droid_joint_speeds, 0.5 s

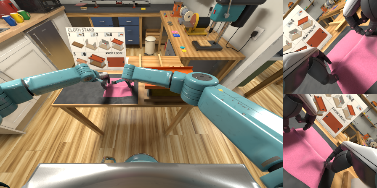R joints 79 -4 -91 61 39 -66 71, 581 81 31, 0 0 -100, 99 11 0, 0, tips 15 39 123, 17 53 124, 7 45 62. L joints 77 47 -89 90 47 -49 51, 590 241 24, 0 0 -100, -99 14 0, 27, tips 15 -18 124, 15 -76 126, 7 -44 74. Torso joints 310. Base. Head 0 53. Camera 141 0 517, 60 0 -80, 0 -100 0

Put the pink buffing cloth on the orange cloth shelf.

[0.00, -0.01, 0.00, -0.02, 0.00, 0.01, -0.01, 1.00, 0.000, 0.000, 0.000, 0.000, 0.000, 0.000, 0.000, 0.000, 0.000, -0.05, -0.03, -0.01, -0.06, -0.04, 0.05, 0.01, 0.72, 0.000, 0.000, 0.000, 0.000, 0.002, 0.000, 0.000, 0.000, 0.000, 0.000, 0.000, 0.000, 0.000, 0.00, 0.00]
